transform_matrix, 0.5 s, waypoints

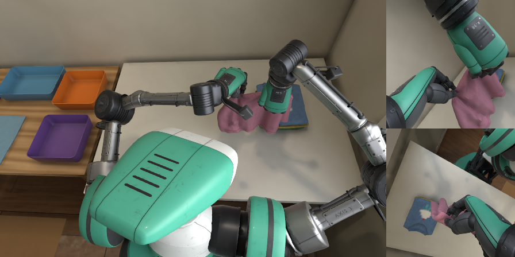R 501 -220 1057, 74 -6 -67, -67 6 -74, 1, tips 19 42 123, 23 58 126, 4 57 126, -13 51 121, -28 53 109. L 499 -102 1059, 36 -14 -92, -85 36 -38, 0, tips 16 -41 125, 21 -54 127, 2 -46 125, -12 -47 122, -28 -49 109. Base. Camera -11 -117 1642, 52 18 -84, 20 -98 -9
right matrix: -0.079 -0.667 0.740 0.501 -0.997 0.055 -0.057 -0.220 -0.003 -0.743 -0.670 1.057; gripper: 0.001; thumb: 0.019 0.042 0.123; index: 0.023 0.058 0.126; middle: 0.004 0.057 0.126; ring: -0.013 0.051 0.121; little: -0.028 0.053 0.109
left matrix: -0.381 -0.853 0.357 0.499 -0.924 0.355 -0.139 -0.102 -0.008 -0.383 -0.924 1.059; gripper: 0.000; thumb: 0.016 -0.041 0.125; index: 0.021 -0.054 0.127; middle: 0.002 -0.046 0.125; ring: -0.012 -0.047 0.122; little: -0.028 -0.049 0.109
base: 0.000 0.000 0.000

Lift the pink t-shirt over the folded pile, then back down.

right matrix: -0.071 -0.671 0.738 0.500 -0.997 0.049 -0.051 -0.220 -0.002 -0.740 -0.673 1.057; gripper: 0.000; thumb: 0.019 0.066 0.111; index: 0.020 0.040 0.119; middle: 0.005 0.049 0.121
left matrix: -0.381 -0.853 0.357 0.498 -0.924 0.355 -0.139 -0.102 -0.008 -0.383 -0.924 1.060; thumb: 0.019 -0.073 0.109; index: 0.019 -0.034 0.118; middle: 0.004 -0.038 0.121
base: -0.063 0.000 0.000
